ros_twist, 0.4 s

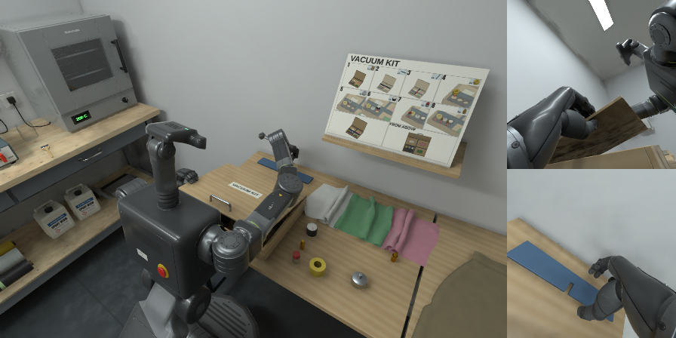R 725 -8 74, -1 1 -100, 100 -2 -1, 68, tips 15 5 125, 24 89 126, 6 89 126, -10 40 66, -22 39 60. L 305 226 130, 1 -100 0, -20 0 -98, 0, tips 15 -40 124, 20 -55 124, 4 -56 124, -13 -55 122, -28 -55 108. Base. Camera -268 -577 903, 63 49 -60, 58 -81 -6

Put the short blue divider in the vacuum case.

right_twist: {linear: {x: 0.034, y: 0.011, z: -0.070}, angular: {x: 0.00, y: -0.01, z: -0.06}}
right_gripper: {position: 0.068}
right_thumb: {thumb_x: 0.000, thumb_y: 0.000, thumb_z: 0.000}
right_index: {index_x: 0.000, index_y: 0.000, index_z: 0.000}
right_middle: {middle_x: 0.000, middle_y: 0.000, middle_z: 0.000}
right_ring: {ring_x: 0.000, ring_y: 0.000, ring_z: 0.000}
right_little: {little_x: 0.000, little_y: 0.000, little_z: 0.000}
left_twist: {linear: {x: 0.000, y: 0.000, z: 0.000}, angular: {x: 0.00, y: 0.00, z: 0.00}}
left_gripper: {position: 0.000}
left_thumb: {thumb_x: 0.000, thumb_y: 0.000, thumb_z: 0.000}
left_index: {index_x: 0.000, index_y: 0.000, index_z: 0.000}
left_middle: {middle_x: 0.000, middle_y: 0.000, middle_z: 0.000}
left_ring: {ring_x: 0.000, ring_y: 0.000, ring_z: 0.000}
left_little: {little_x: 0.000, little_y: 0.000, little_z: 0.000}
cmd_vel: {linear: {x: 0.000, y: 0.000}, angular: {z: 0.000}}
